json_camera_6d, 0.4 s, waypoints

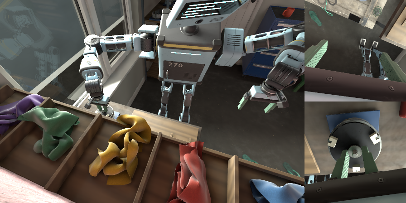R -315 53 955, 1 65 76, -98 -15 13, 28. L 482 32 705, 1 65 76, -98 -13 12, 110. Base. Camera 1685, -1 -65 -76
{"right": {"position": [-0.315, 0.053, 0.955], "rotation": [-0.197, 0.749, -0.632, -0.980, -0.145, 0.133], "gripper": 0.028}, "left": {"position": [0.482, 0.032, 0.705], "rotation": [-0.176, 0.752, -0.635, -0.984, -0.130, 0.119], "gripper": 0.110}, "base": [0.000, 0.000, 0.000]}

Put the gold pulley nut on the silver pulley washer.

{"right": {"position": [-0.314, 0.052, 0.954], "rotation": [-0.196, 0.749, -0.633, -0.980, -0.144, 0.134], "gripper": 0.042}, "left": {"position": [0.481, 0.033, 0.705], "rotation": [-0.176, 0.753, -0.634, -0.984, -0.130, 0.119], "gripper": 0.110}, "base": [0.000, 0.000, 0.000]}
